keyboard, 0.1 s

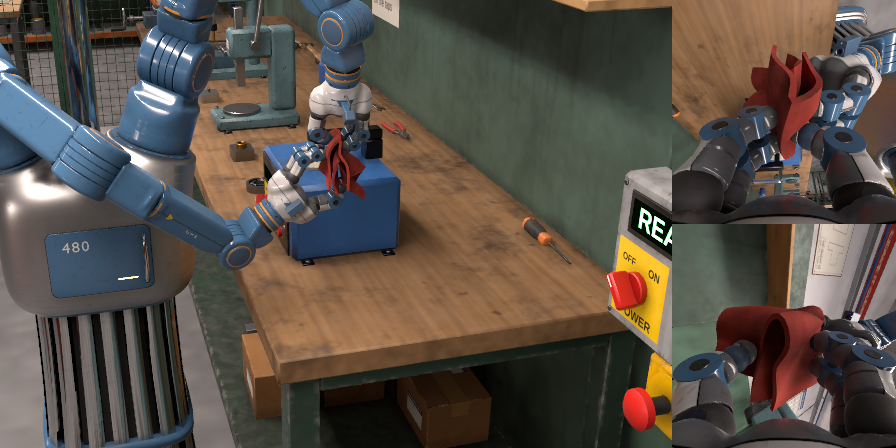R -16 554 1529, 79 -57 22, -55 -82 -16, 52, tips 0 -38 116, 15 37 117, -15 37 117. L 3 494 1532, -6 96 26, -97 0 -23, 7, tips 0 15 113, 16 -14 115, -15 -13 115. Camera 1682, 0 40 92, 100 0 0

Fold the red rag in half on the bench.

R> x9 thumb 0 1 0 index 0 -1 0 middle 0 -1 0 L> x7
